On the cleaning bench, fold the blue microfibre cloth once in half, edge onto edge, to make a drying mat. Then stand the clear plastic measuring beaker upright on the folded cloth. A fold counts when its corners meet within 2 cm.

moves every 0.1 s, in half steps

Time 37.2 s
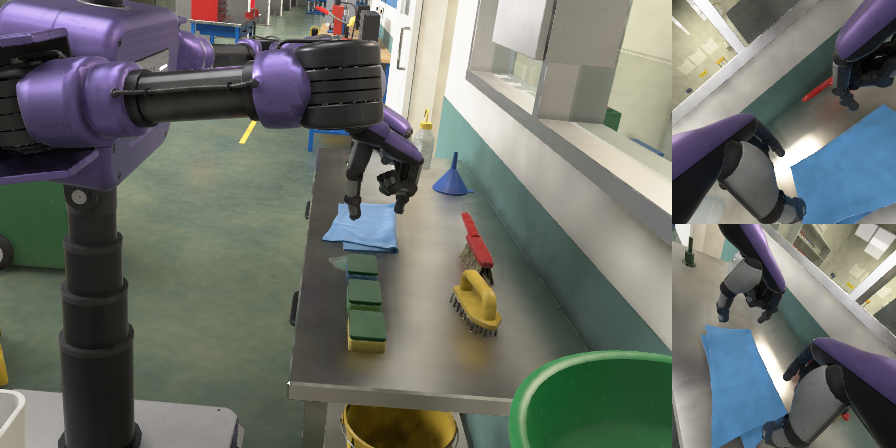C521 R535628611500600500584500554063t526521718i526645720m511576630r483570616l462568605e499535471 L542630676500600500400500507064t526480718i526355720m511424630r483430616l463431604e443567784

R469496510502474500500t500509500i500489500 L480500515500504498500t500491500i500511500e487502506
R465502509502474502500t500509500i500488500 L475504511t500491500i500512500
R467502510504474501500t500509500i500487500 L477506513500502498500t500491500i500513500
R469502510504474501500t500509500i500486500 L481508512500502500500t500491500i500513500
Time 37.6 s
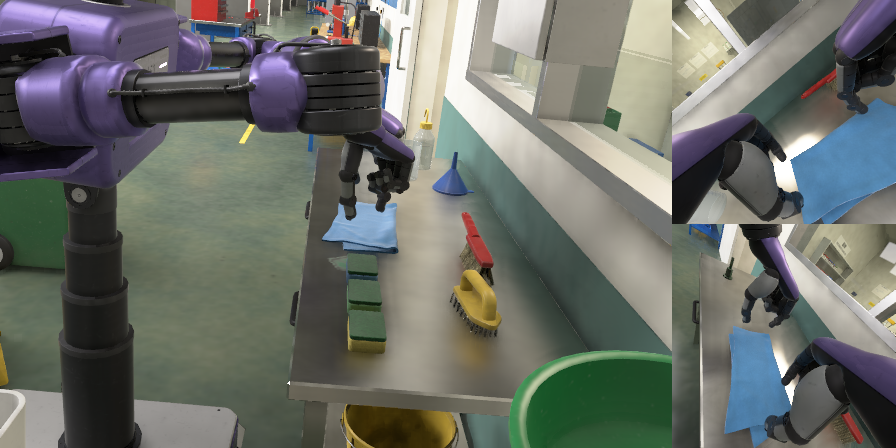C521 R528629613500600500572500570044t526532718i526630720m511576630r483570616l462568605e498536468 L538630679502600500400502509045t526468718i526370720m511424630r483430616l463431604e437566788

R467500510504474499500t500510500i500488500 L481508511500504500500t500490500i500507500
R467500510502474500500t500510500 L481508511t500490500i500507500
R467502510502474502500t500502499i500494499m500501499l501500499 L483510508500502500500t500495499i500509499m500500498r500499498l501500499
R469502510502474502500t501509498i501489497m500500496r500501496l501501496 L487510506t500497500i499504500m500499500r500499500l501500500
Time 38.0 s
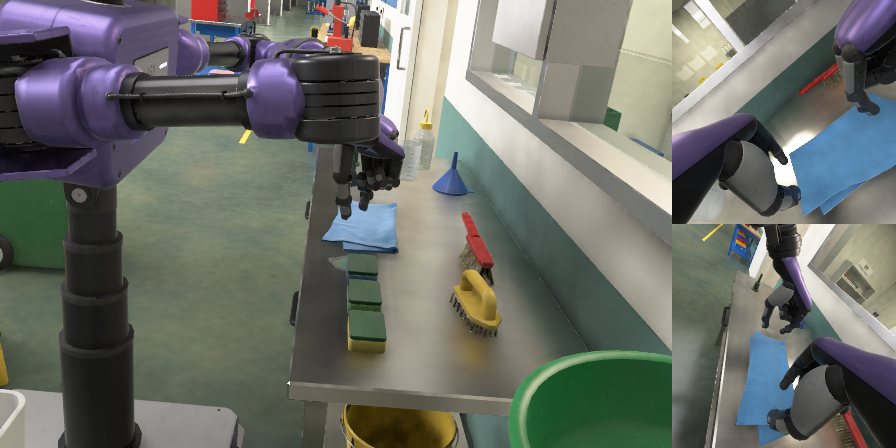C521 R522629615501600501556499583028t526543718i527618720m511576630r483570616l463568604e498538465 L534633681503600500401503512028t526457718i527381720m511424629r483430616l463431604e432567790

R469502508502474502500t500503500i499499500m500501500r500501500l501500500 L488512504i499500500
R469502508502474500500m500500502r500500501 L490512501t500499500r500500501
R473506508502476500500i499505501m499500503e503524496 L492512501500500500500t500499500m500500501
R477510507502476502500i500501500m499500501e504522498 L492512501i500501500m499500500
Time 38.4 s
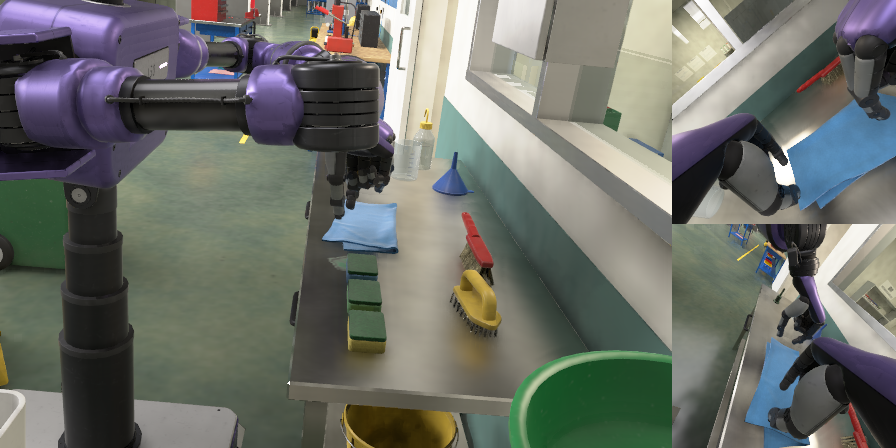C521 R516630617502600502538498593025t526546718i526618720m511576630r483570616l463568604e498540464 L532636681503600500401503512027t526456718i526380720m511424630r483429616l463431604e430567791

R478516505502476502500 L494510501498502498500i501501499m499500500
R478522503502480502500m499500500 L494510501
R484524502502484502500i501500500 L494508501
R488522502502486502500 L494508501
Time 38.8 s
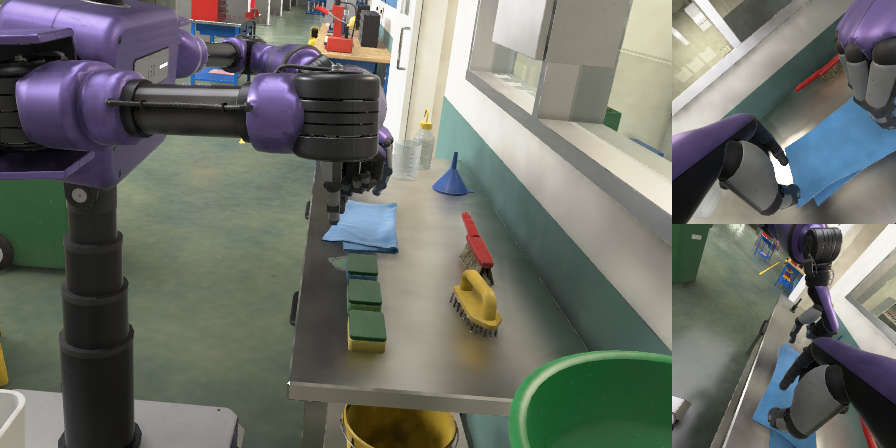C521 R512635618501600503522497597025t526546718i527618720m510576630r483570616l463568604e499544464 L532638681504600499401504513026t526455718i528382719m510424630r483429616l463431604e428568792

R492518501502488500500m499500500 L494508499m499500500
R494514499502490500500 L496506499
Rm499500500
Rm499500500 Li500499501
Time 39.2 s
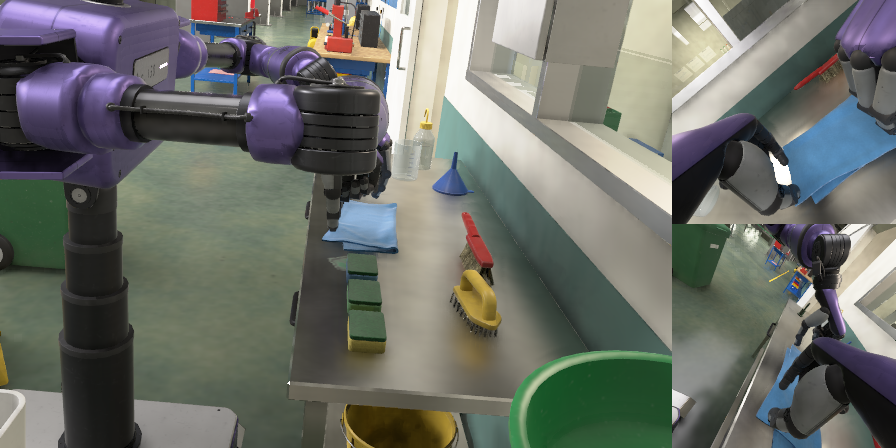C521 R511638618501600504514496599025t526546718i528618720m509576630r483570616l463568604e499548463 L531640681504600499401504513026t526455718i528382719m510424630r483429616l463431604e428569792

Ri501500500m498500500 L496498501m499500500
Rm498500500
Ri501501500 Li500500499m499500500
Ri501501500 Li501500500m498500500
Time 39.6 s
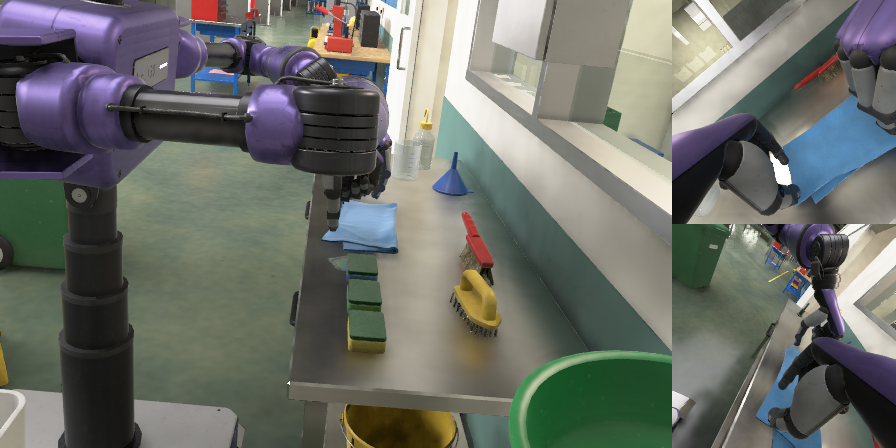C521 R511638618501600504515496599025t526546718i530617720m508576630r483570616l463568604e499548463 L531640681504600499401504513027t526455718i529381720m509424630r483429616l463431604e427568792

R496500501i501501500m499500500 Li501500500
Ri501501500 Li501500500m498500500
Rm499500500
R498500500i501500500m499500500 Lm498500500
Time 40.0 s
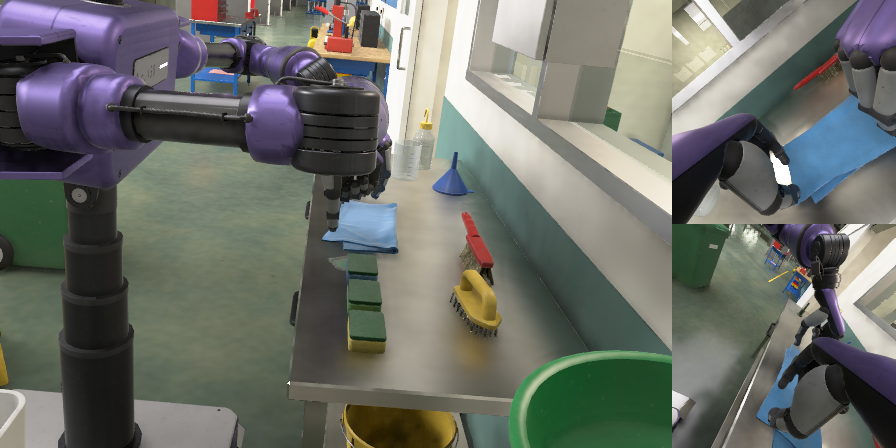C521 R511638618501600504515496599025t526546718i532618720m507576630r483570616l463568604e499548463 L531640681504600499401504513026t526455718i531382720m507423630r483429616l463431604e427568792

Rm499500500 Li500499500
Rm499500500
R498504500500504500500m499500500 L498504502i500499500m498500500
R500518502502510500500m499500500 L497516506502498498500
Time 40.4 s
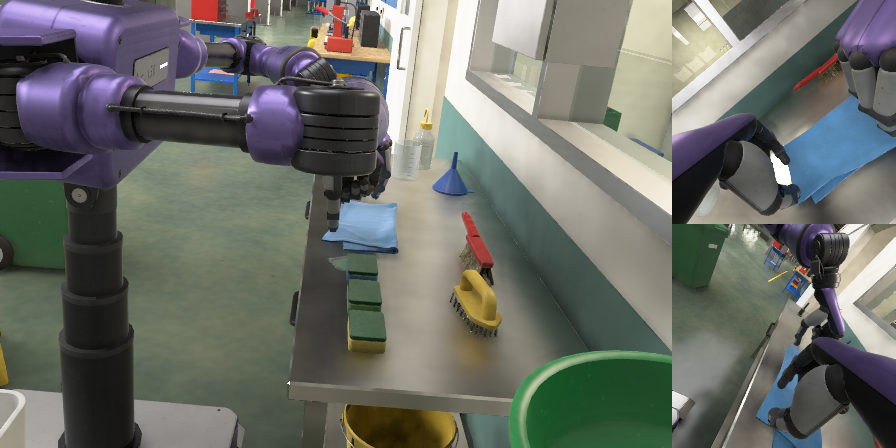C521 R512639618501600504516496599025t526546718i534618720m506576630r483570616l463568604e499548463 L531640681504600499401504513027t526455718i532382720m506423630r483429616l463431604e427569792

R500528502502512500500m499500500 L497524506499496496500i500499500m498500500
R500530500502510500500i500501500m499500500 L497520504i500499500m498500500
R498524500i501500500m498500500 L496514502500498498500m498500500
R498520500500502498500 L496510501t500498500i498497500m501500500
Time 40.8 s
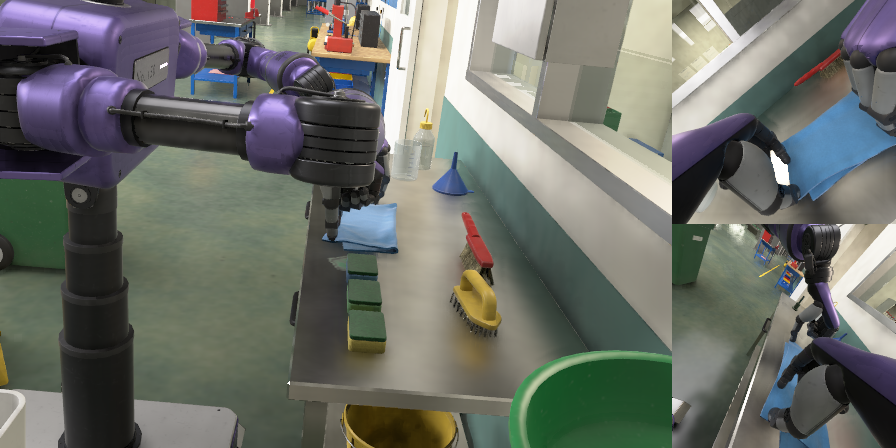C521 R512645619501600505523495597025t526546718i535618720m505576630r483570616l463568604e499552463 L531645683505600499401505511027t526455718i534381720m504424630r483429616l463431604e426570792

R498516500t500503499i497501499m500500499 Lt500494499i497501499m502500498r500500498l500500499
Rt500507499i496497499m502500496r500501496l500501497 Lt501491498i497506498m503501494r500500495l500500496
R498510498t501511498i497493498m503499494r500500495l501500495 Lt501488497i498510497r500500495l501500495
R498506498t501514497i498487497m503499494r500500495l501501495 L500504500t501492498i498508498m502500494r500500495l501499496
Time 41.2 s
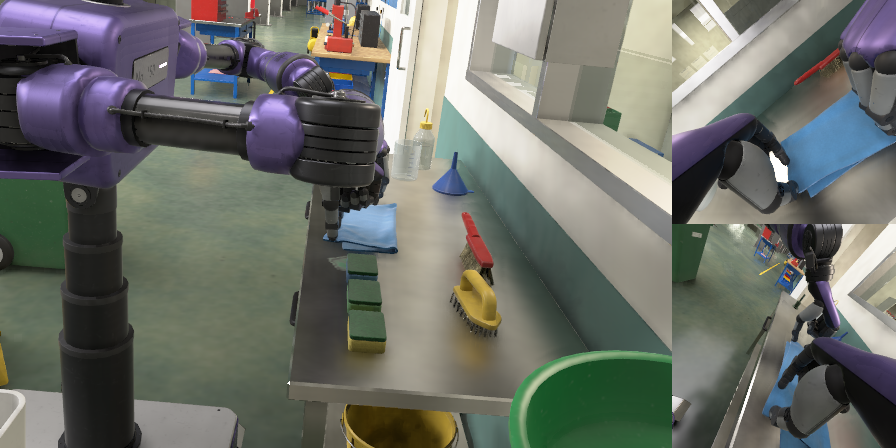C521 R512645619501600504523496597017t526552716i532616719m507576626r483571612l463569601e499552464 L531645682505600499401505510014t527446716i531386718m507425624r483430612l463431600e426570792

Rt501510498i498490497m502500494r500500495l501501496 Li498504500m502500494r500500495l501499496
Rt500503500i498496499m502500494r500501495l501501496 Lt500501501i498500501m502500495r499499495l501499496
Rt500497502i498502501m501500495r499501495l501501496 Li498498501m501500495r499499495l501499496
Rt500495502i498504502m501500495r499501495l500501496 Lt499503502m501500495r500499495l500499496
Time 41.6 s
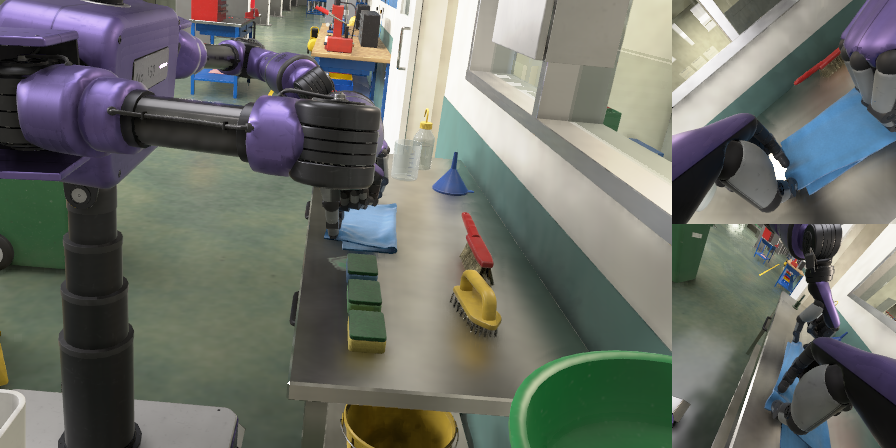C521 R512646619501600505523495597004t527561715i530608717m510575618r483571606l463570596e499553463 L531646682505600499401505510010t527442715i529388718m510425617r483429606l463429595e426571792

R496502501t500494502i498504502m501501495r499501495l500501496 Li499498501m501499496r500499496l500499496
Rm501502497r500502497l500501497 Lt499504502i499498501m501498499r499498498l500499499
Rt499495502m500501502r500502500l501500501 Li498498500m501499503r499498502l501501502
R498506498i498501500m501500505r500501504l501499504 Lm500500506r500500504l501501504
